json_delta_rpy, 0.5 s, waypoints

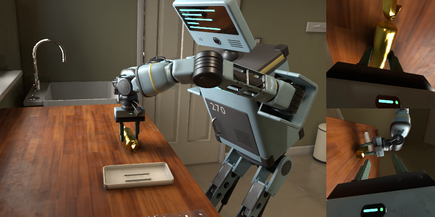R 450 -281 148, 28 96 0, -3 1 100, 60. L 528 -83 34, 0 0 -100, 96 -28 0, 45. Camera 1014 936 495, -51 -81 -29, -85 52 4

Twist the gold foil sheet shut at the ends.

{"right": {"position": {"x": -0.1, "y": 0.0, "z": 0.1}, "rotation": {"roll": -0.1, "pitch": -0.2, "yaw": 0.0}}, "left": {"position": {"x": -0.8, "y": 0.4, "z": -4.2}, "rotation": {"roll": 0.0, "pitch": -0.1, "yaw": -0.4}, "grip": 0.37}}
